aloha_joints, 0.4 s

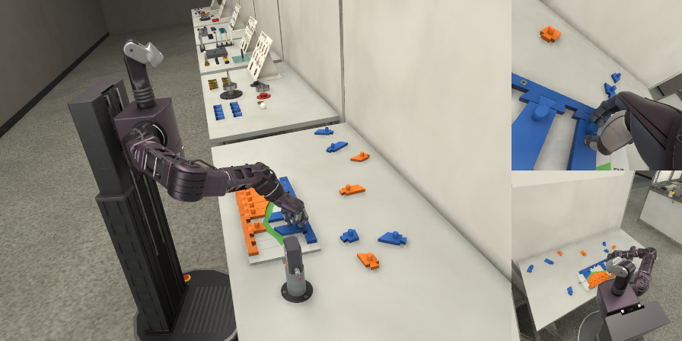R joints 94 52 -117 113 43 -59 86, 515 -194 28, -1 -1 -100, 99 -11 -1, 20, tips 12 22 104, 20 55 106, 5 54 105, -8 36 48, -18 33 44. Torso joints 610. Base. Camera 604 -1201 773, -16 87 -47, 99 11 -13
[1.646, 0.908, -2.048, 1.971, 0.746, -1.032, 1.509, 0.24, 0.012, 0.022, 0.104, 0.020, 0.055, 0.106, 0.005, 0.054, 0.105, -0.008, 0.036, 0.048, -0.018, 0.033, 0.044, 0.610, 0.000, 0.000, 0.000]

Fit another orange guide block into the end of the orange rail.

[1.646, 0.908, -2.048, 1.970, 0.746, -1.032, 1.508, 0.38, 0.012, 0.018, 0.104, 0.020, 0.061, 0.106, 0.005, 0.061, 0.105, -0.008, 0.033, 0.053, -0.018, 0.032, 0.048, 0.610, 0.000, 0.000, 0.000]
